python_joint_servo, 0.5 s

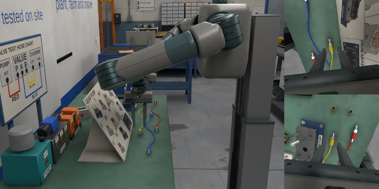R joints 56 83 -91 123 -119 60 135, 401 -472 48, 10 0 -99, -99 -5 -10, 41. L joints 72 8 -105 112 66 -81 17, 403 -55 46, 0 0 -100, 100 -3 0, 40. Torso joints 800. Base. Camera 307 1303 607, 6 -96 -29, -100 -5 -2
right.servo_j([0.981, 1.445, -1.584, 2.140, -2.073, 1.049, 2.358])
right.gripper.move(0.041)
left.servo_j([1.252, 0.142, -1.840, 1.954, 1.154, -1.414, 0.290])
left.gripper.move(0.040)
torso.move(0.800)
base.move(0.000, 0.000, 0.000)

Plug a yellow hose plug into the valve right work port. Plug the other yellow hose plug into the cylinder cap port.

right.servo_j([0.943, 1.416, -1.600, 2.104, -2.119, 1.000, 2.369])
left.servo_j([1.224, 0.132, -1.873, 1.919, 1.118, -1.384, 0.285])
